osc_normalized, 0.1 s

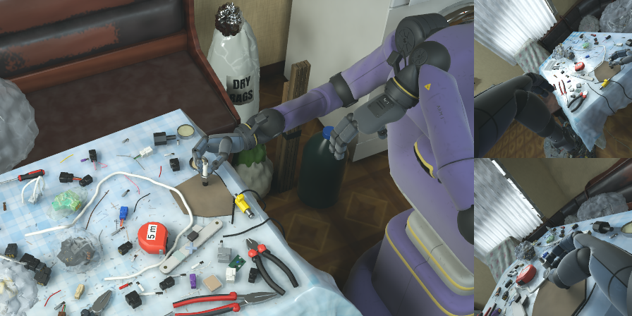R 657 -272 61, 70 69 -16, 70 -71 0, 7, tips 17 29 105, 26 51 107, 7 51 107. L 468 3 328, 0 0 -100, -100 0 0, 83, tips 17 11 104, 26 -92 107, 7 -92 107. Camera 1133 733 1315, -33 -59 -74, -90 44 4

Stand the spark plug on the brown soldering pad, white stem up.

[0.000, 0.000, 0.000, 0.000, 0.000, 0.000, 0.75, -0.003, -0.015, 0.001, 0.000, 0.017, 0.001, 0.000, 0.017, 0.001, 0.000, 0.000, 0.000, 0.000, 0.000, 0.000, -1.00, 0.000, 0.000, 0.000, 0.000, 0.000, 0.000, 0.000, 0.000, 0.000]
